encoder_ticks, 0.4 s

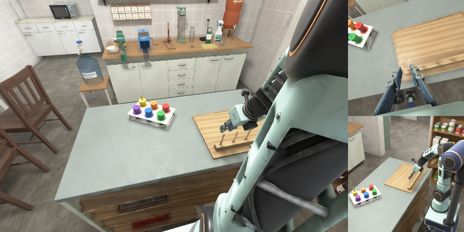R joints 22 2 -22 132 36 33 -72, 387 -216 166, 44 1 -90, 0 -100 -1, 28. Torso joints 380. Base. Camera 1 115 643, 72 -17 -67, -23 -97 0
2294,2066,1802,3549,2458,2421,1234,28,380,0,0,2048

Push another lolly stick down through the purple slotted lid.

2292,2074,1804,3551,2458,2411,1231,28,380,0,0,2048
